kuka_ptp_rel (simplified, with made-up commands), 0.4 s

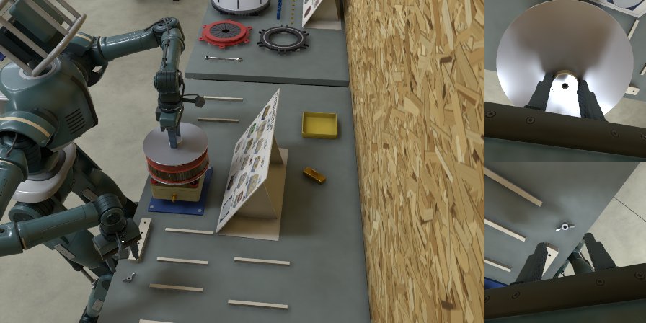R joints 78 89 -86 124 -94 84 -99, 329 -385 914, 0 0 -100, -72 -70 0, 58. L joints 104 12 -90 94 104 -92 82, 409 -20 1041, 0 0 -100, 0 -100 0, 38. Torso joints 384. Base. Camera 743 -1135 2019, -8 72 -68, 99 10 -1

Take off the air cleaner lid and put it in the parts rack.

R: PTP_REL {A1 0.49, A2 0.25, A3 0.77, A4 0.30, A5 0.72, A6 1.03, A7 -0.02}
L: PTP_REL {A1 1.89, A2 -0.26, A3 1.94, A4 -1.43, A5 1.93, A6 -2.44, A7 -0.51}
L: GRIP(0.9)
